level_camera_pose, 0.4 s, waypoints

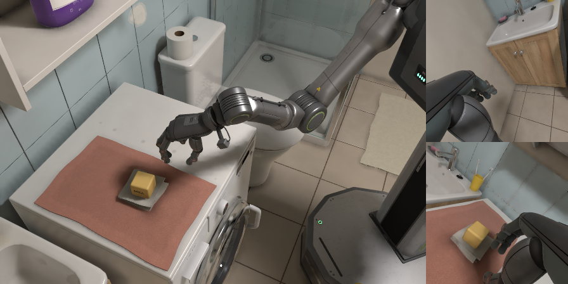R -88 869 713, -17 99 -2, -98 -17 12, 43, tips 18 25 148, 28 86 149, 8 85 149, -12 48 78, -26 47 71. L 235 827 143, 0 100 0, 95 0 33, 114, tips 18 13 147, 25 -124 148, 5 -124 149, -15 -125 145, -33 -123 122. Camera 992, 1 75 67, 100 -1 0
R478717428483599498402483512043t500500500i500500500m500500500r500500500l500500500 L559707286500600500595500533114t500500500i500500500m500500500r500500500l500500500

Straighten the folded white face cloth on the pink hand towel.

R470724427473596504413474542026t500509500i500491500m500490500l500500499
